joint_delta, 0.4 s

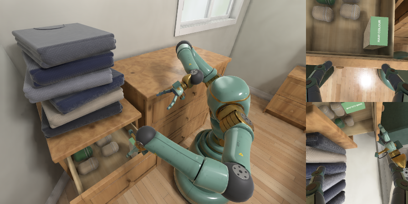R joints 145 17 -91 125 65 -70 3, 391 101 387, 75 43 -50, -50 87 0, 83, tips 0 -50 96, 0 49 97. L joints 135 68 -113 99 107 -71 73, 484 267 250, 28 -27 -92, -71 -71 -1, 68, tips 0 40 96, 0 -39 97. Torso joints 107. Camera 400 578 762, 6 -78 -63, -100 -9 3

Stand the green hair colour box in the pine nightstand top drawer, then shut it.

Rt500500500i500500500 L467599516493519549388501t500500500i500499500
